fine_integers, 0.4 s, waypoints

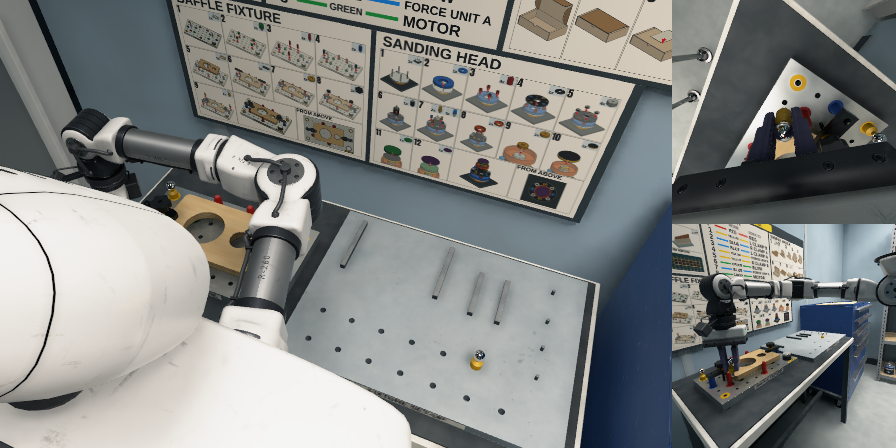R 587 440 107, 0 0 -100, 71 71 -1, 19. Base. Camera 97 -208 887, 62 27 -74, 39 -92 0
58657,43988,10734,-11975,-29020,93,1922,0,0,0

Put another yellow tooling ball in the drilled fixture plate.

59173,47224,7292,-11970,-29043,-22,823,2,-1,0
